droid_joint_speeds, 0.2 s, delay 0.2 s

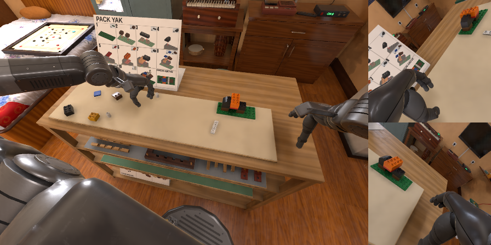R joints 99 47 -100 115 -123 63 -116, 501 -137 111, 0 0 -100, 97 24 0, 96, tips 15 -12 123, 21 106 124, 4 106 125, -13 107 122, -28 104 102. L joints 16 98 -27 120 73 -39 28, 406 401 88, -1 0 -100, -99 17 1, 44, tips 15 -17 124, 24 -76 125, 7 -76 126, -10 -40 66, -21 -39 59. Torso joints 253. Base. Head 28 50. Camera 96 38 533, 51 30 -81, 47 -88 -3

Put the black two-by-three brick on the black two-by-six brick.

[-0.01, 0.00, 0.00, 0.00, 0.00, -0.01, 0.00, 0.00, 0.000, 0.000, 0.000, 0.000, 0.000, 0.000, 0.000, 0.000, 0.000, 0.000, 0.000, 0.000, 0.000, 0.000, 0.000, 1.19, 0.07, -1.26, -0.56, 1.74, -0.28, -2.44, 0.54, 0.000, 0.000, 0.000, 0.000, 0.000, 0.000, 0.000, 0.000, 0.000, 0.000, 0.000, 0.000, 0.000, 0.000, 0.000, 0.002, 0.000, 0.000, 0.00, 0.00, 0.00]
